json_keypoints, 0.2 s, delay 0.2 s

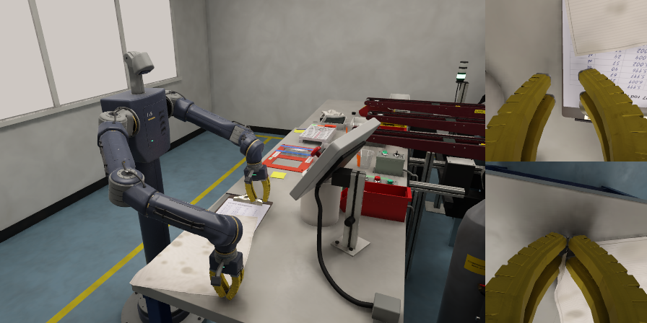R 663 -590 877, 0 0 -100, -100 6 0, 0. L 636 -104 950, 14 -2 -99, -99 -5 -14, 32. Camera 973 -1339 1661, -29 88 -38, 95 31 -3
{"right": {"points": [663.6, -590.3, 996.6, 673.6, -590.6, 876.5, 653.3, -589.4, 876.6]}, "left": {"points": [620.1, -102.1, 1068.9, 610.9, -105.4, 946.5, 662.1, -103.0, 953.5]}}

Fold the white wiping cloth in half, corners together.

{"right": {"points": [663.7, -590.3, 996.6, 673.5, -590.6, 876.6, 653.5, -589.4, 876.6]}, "left": {"points": [624.6, -110.8, 1032.6, 603.9, -113.8, 911.8, 653.7, -108.4, 913.5]}}
